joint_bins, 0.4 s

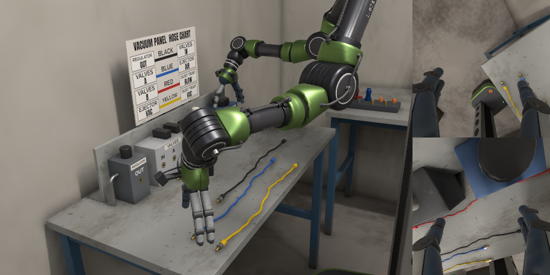R joints 14 19 73 40 -79 103, 616 -280 988, 4 1 -100, -51 -86 -3, 126, tips 0 -75 146, 12 74 147, -12 74 147. L joints 54 21 71 40 -99 77, 437 589 988, 5 4 -100, 62 -79 0, 126, tips 0 75 145, 12 -74 147, -12 -74 147. Torso joints 833. Base. Camera 141 1269 1469, 33 -87 -37, -94 -33 -6

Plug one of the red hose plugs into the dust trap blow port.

130 125 130 128 121 112 223 128 138 128 128 118 128 128 118 128 125 122 135 124 124 117 255 128 128 128 128 128 128 128 128 128 128 128 128 128
